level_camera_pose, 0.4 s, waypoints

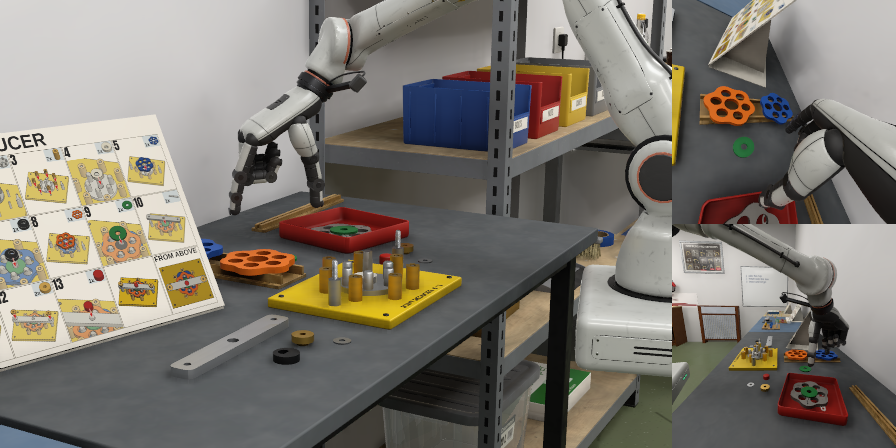R -102 415 1861, 2 100 -1, -95 1 -33, 85, tips 21 -6 177, 21 139 178, 9 62 106, -14 57 94, -31 56 85. Base. Camera 501, 0 24 97, 100 0 0
R475604715502600499405501467085t500500500i500500500m500500500r500500500l500500500 B500500500

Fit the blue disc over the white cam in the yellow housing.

R442600689501600499422500438084r500500499l501500499
